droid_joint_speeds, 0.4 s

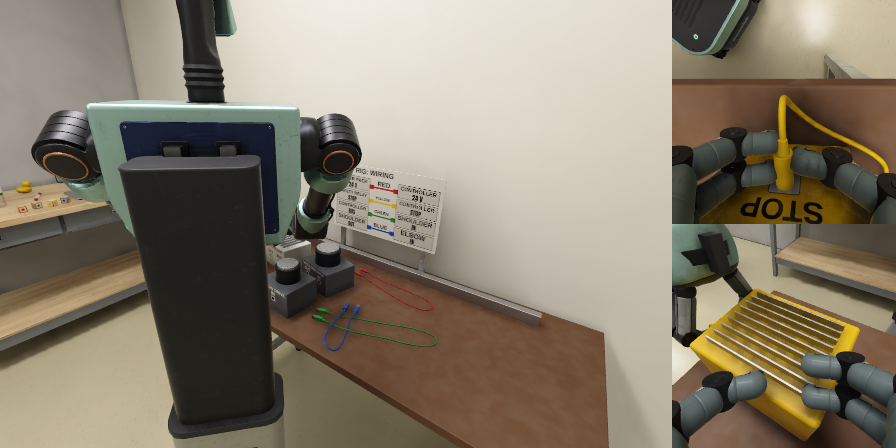R joints 33 -6 42 53 -66 -4, 609 4 119, 21 79 -57, 97 -24 3, 22, tips 0 -20 129, 12 19 131, -12 19 129. L joints 31 -8 47 4 -80 -139, 554 122 41, -2 -18 -98, 79 60 -13, 5, tips 0 12 128, 12 -10 130, -12 -11 130. Torso joints 885. Base. Camera -604 -105 717, 91 -19 -38, -19 -98 2

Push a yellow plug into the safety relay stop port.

[-0.22, -0.03, 0.61, -0.17, -0.23, 0.34, 0.78, 0.000, 0.000, 0.000, 0.000, 0.000, 0.000, 0.000, -0.033, -0.011, -0.18, 0.03, 0.31, 0.02, -0.12, -0.03, 1.00, 0.000, 0.000, 0.000, 0.000, 0.000, 0.000, 0.000, 0.000, 0.000, 0.001, 0.001, 0.000, -0.002]
